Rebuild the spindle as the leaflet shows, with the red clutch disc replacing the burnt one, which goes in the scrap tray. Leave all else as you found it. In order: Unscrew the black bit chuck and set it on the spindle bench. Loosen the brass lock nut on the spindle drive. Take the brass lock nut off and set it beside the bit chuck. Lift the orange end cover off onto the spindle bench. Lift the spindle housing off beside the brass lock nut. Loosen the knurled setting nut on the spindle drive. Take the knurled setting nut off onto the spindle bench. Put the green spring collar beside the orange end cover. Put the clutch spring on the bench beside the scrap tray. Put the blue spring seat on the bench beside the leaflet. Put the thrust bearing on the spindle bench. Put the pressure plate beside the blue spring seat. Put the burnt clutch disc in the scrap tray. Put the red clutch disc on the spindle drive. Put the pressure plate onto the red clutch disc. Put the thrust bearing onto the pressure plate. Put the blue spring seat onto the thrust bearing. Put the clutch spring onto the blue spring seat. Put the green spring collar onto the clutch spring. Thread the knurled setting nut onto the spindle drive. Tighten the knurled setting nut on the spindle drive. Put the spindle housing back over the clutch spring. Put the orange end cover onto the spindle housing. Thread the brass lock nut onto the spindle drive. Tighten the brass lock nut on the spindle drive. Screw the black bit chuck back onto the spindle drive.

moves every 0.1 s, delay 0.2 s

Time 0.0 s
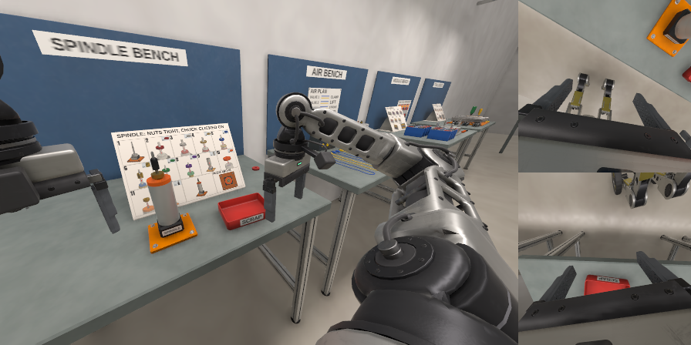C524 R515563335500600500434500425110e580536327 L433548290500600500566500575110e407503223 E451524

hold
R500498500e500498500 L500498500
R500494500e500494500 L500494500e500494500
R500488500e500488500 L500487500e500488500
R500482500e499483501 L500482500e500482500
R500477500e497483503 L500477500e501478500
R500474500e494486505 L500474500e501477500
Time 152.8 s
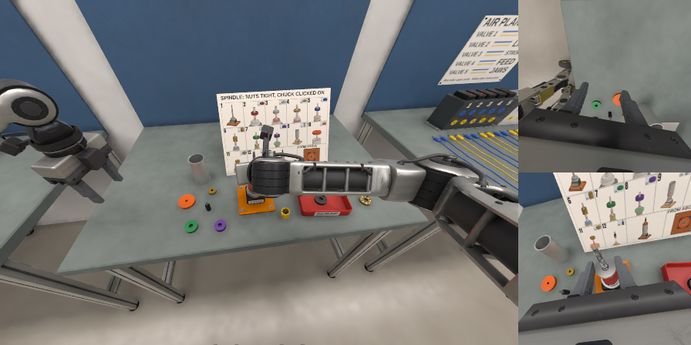C546 R495590340485564576598501520036e575559297 L406586315500600500510500599058e372525252 E500546

R501517500
R501533500
R500537500
R500531501
R500519501
R500508501500500499519
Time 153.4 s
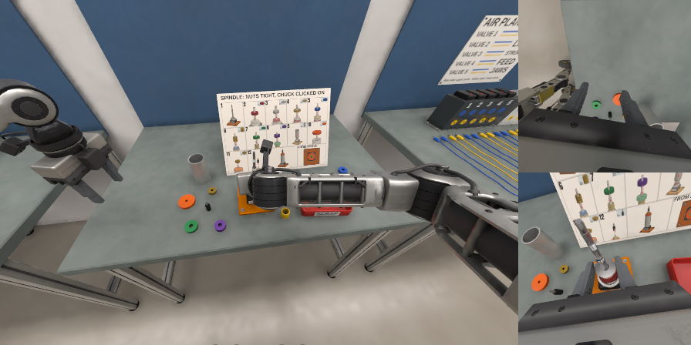C546 R495603340485564576598500519036e575565294 L406586315500600500510500599058e372525252 E500546

hold
hold
hold
hold
R500500499
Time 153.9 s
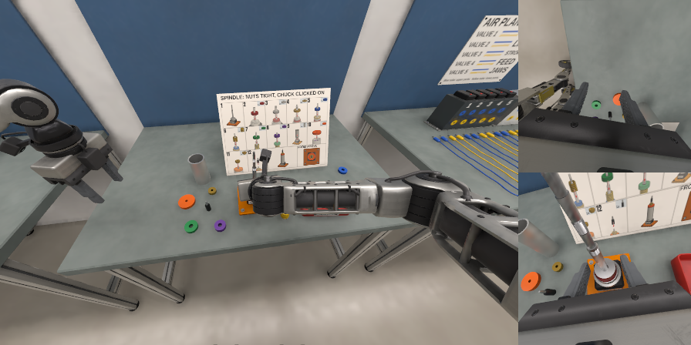C546 R495606340485564576598500520055e575566294 L406586315500600500510500599058e372525252 E500546

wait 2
R500500500
R500499498500500500513
R503494487500501501500
R508489476500502501500
R519488474500504500500
R530490479500505500500
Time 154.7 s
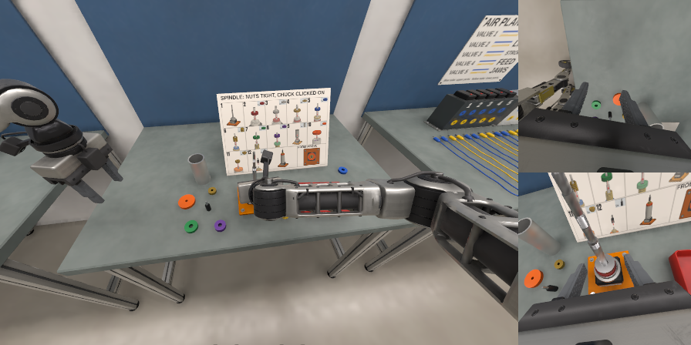C546 R496604335485564576598501518068e576566293 L406586315500600500510500599058e372525252 E500546

R543493487500505500500
R553496495500506500500
R555498499500506499500
R554499501499506499500
R553500503499506500500
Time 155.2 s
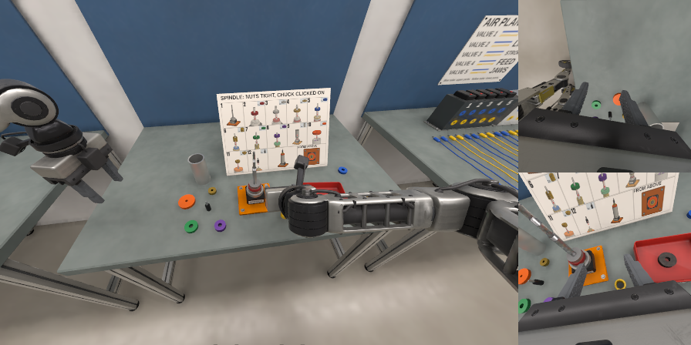C546 R520600328493564577600500509068e595562285 L406586315500600500510500599058e372525252 E500546

R553502504500506500500
R554504504500506500500
R554505505500506500500
R555506506500506500500
R555506508500507500500
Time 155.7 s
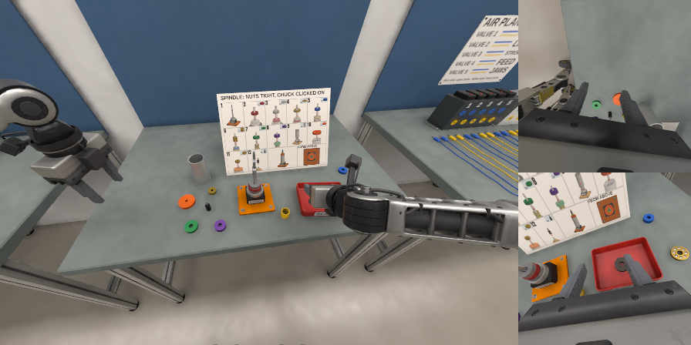C546 R549602330501564577600501498068e616553267 L406586315500600500510500599058e372525252 E500546

R555507508500507500500
R554510508500506500500
R553513509500506499500
R550515509500506499500
R541520508500505500500
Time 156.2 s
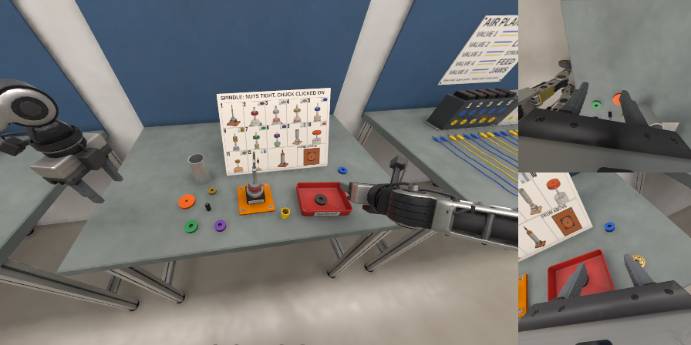C546 R578607335511564576599500486068e625545251 L406586315500600500510500599058e372525252 E500546

R530525506500504500500
R516521503500503500500
R504513501
R500507500
R500504500
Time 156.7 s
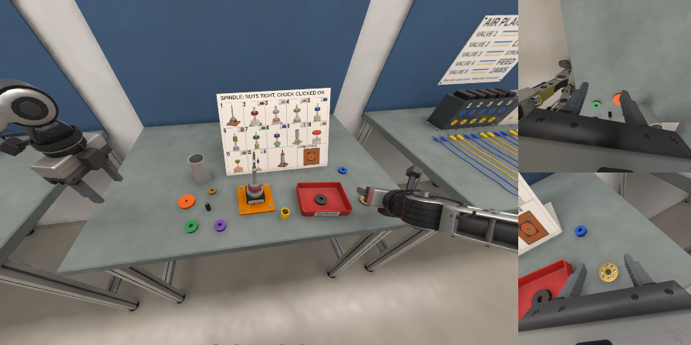C546 R592617338515564575598501479068e625546249 L406586315500600500510500599058e372525252 E500546

R500502500
hold
hold
R500514501e497504507
R501525502
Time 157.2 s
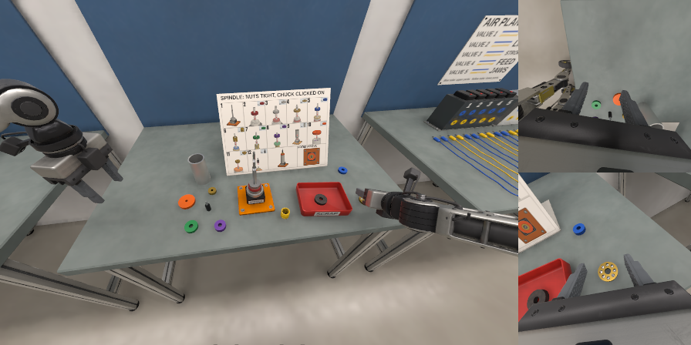C546 R592618338516564575598500479068e625546250 L406586315500600500510500599058e372525252 E500546

R501520502
R500508500
hold
hold
R500500500500500500460
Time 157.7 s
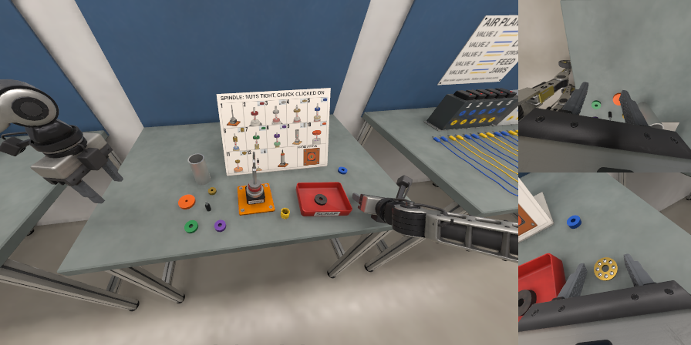C546 R592626338516564575598500479068e623549253 L406586315500600500510500599058e372525252 E500546

hold
hold
hold
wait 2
R500494500
R498487500500499500500
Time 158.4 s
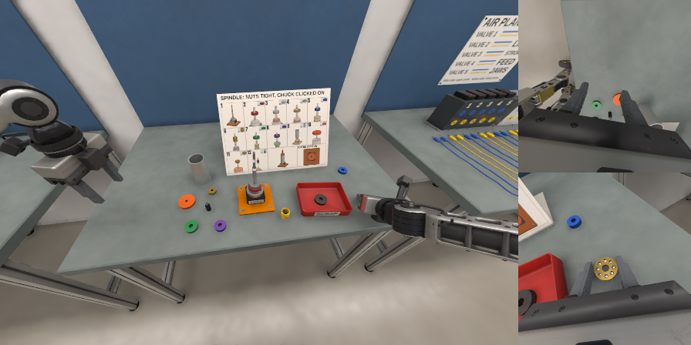C546 R592626338516564575598500479041e623549253 L406586315500600500510500599058e372525252 E500546

R489474501500497499500
R477463501500496499500
R466460500500495500500
R459462500500494500500
R456465501500494500500
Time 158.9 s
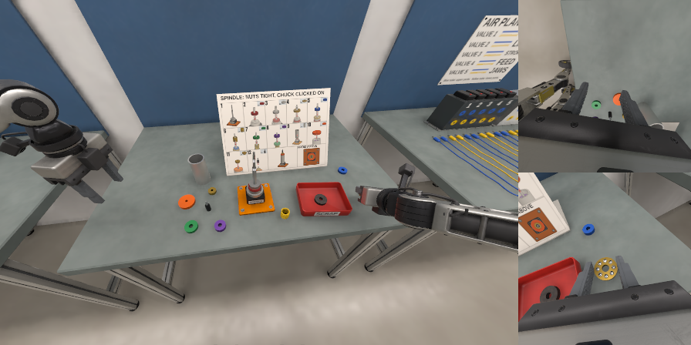C546 R583611338512564576599500485041e624545252 L406586315500600500510500599058e372525252 E500546

R454467501500494500500
R453468501500494500500
R453468501500494500500e487500529
R452469501500494501500e483499533
R451471501500494501500e479501535
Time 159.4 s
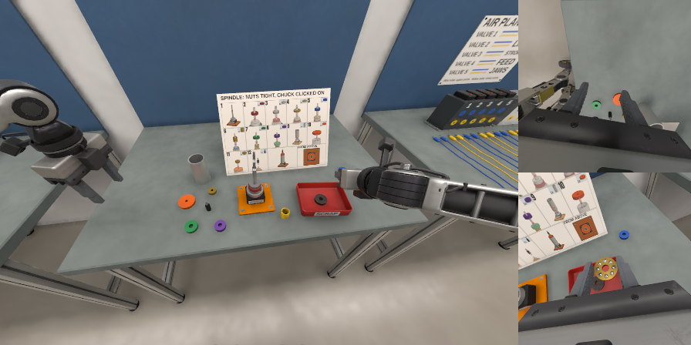C546 R558593339503564576600499496041e619546263 L406586315500600500510500599058e372525252 E500546

R451472501500494500500e474501537
R450472502500494500500e469497539
R449472503501495500500
R449472503501495500500
R448474502500494500500
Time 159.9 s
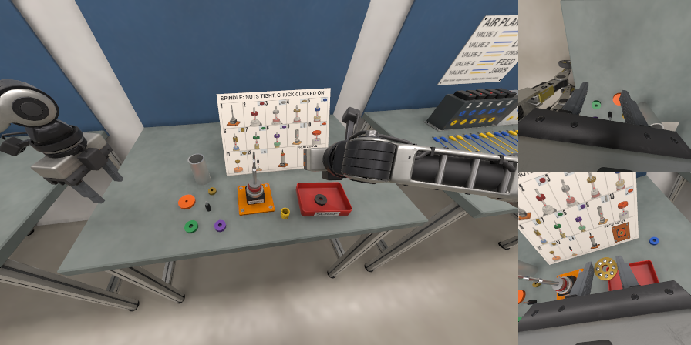C546 R531577339495564576600500507041e605545284 L406586315500600500510500599058e372525252 E500546

R447476501500494500500
R446479501500494501500
R448484501500494501500
R459495500500495500500
R472506500501497500500
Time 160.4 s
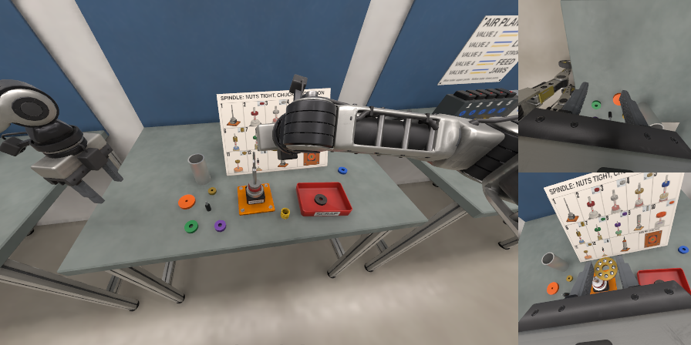C546 R503565340487565575598500517041e581540300 L406586315500600500510500599058e372525252 E500546

R486509500
R496508500
R500506500
R500504500
R500502500
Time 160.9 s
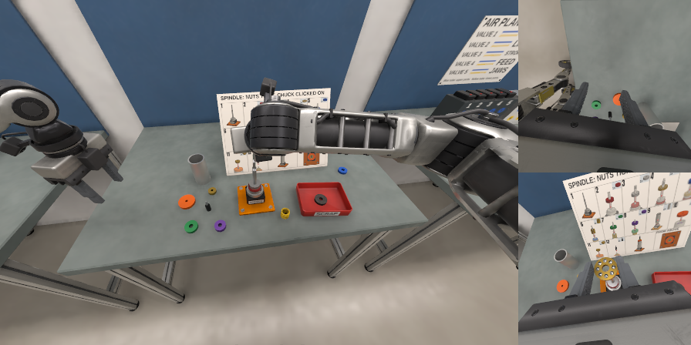C546 R495569340485564575598500520041e575542302 L406586315500600500510500599058e372525252 E500546

hold
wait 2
R500501500
R499503500
R499505500
R499504499
